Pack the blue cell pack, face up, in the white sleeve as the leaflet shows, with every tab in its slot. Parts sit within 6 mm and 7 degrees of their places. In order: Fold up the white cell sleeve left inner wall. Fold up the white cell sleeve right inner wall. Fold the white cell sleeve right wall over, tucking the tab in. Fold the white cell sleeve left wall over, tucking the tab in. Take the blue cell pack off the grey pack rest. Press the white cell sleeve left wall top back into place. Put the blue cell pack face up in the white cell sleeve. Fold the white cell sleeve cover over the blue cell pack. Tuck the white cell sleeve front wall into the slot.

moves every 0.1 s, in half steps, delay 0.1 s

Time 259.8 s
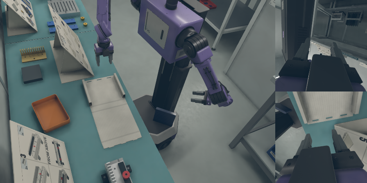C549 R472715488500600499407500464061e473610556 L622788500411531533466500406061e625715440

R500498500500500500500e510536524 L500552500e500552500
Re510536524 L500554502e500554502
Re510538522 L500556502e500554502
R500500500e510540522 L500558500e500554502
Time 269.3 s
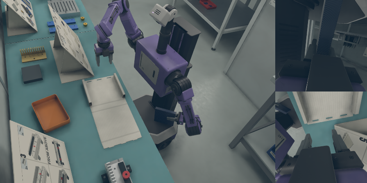C549 R472715488500600500407500463061e489667570 L595865509411532533465500406028e614790437

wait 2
L500496498499500504500
L500496498497500506500
L499496494493500507500
L497498491488498508500
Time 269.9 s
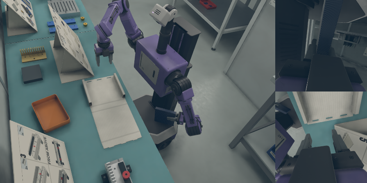C549 R472715488500600500407500463061e489667570 L596864509411532533465499406029e615790437

L496498489484498509500
L494498489480498509500
L494496487476500510500
L493496482474500511500
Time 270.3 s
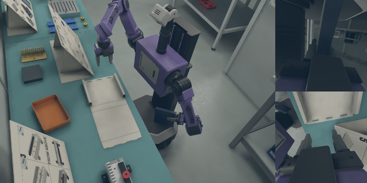C549 R472715488500600500407500463061e489667570 L595864507410530530465489407028e615790437

L493496481472498511500
L495498481471500513500
L495496481469500513500
L495494481469502515500
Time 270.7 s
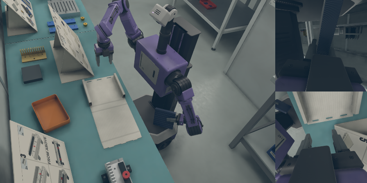C549 R472715488500600500407500463061e489667570 L594865504408530526466474410029e616790437

L494494479467502516500
L496494479466502518500e497504504
L494498477465502516500e498504502
L496492479465504516500
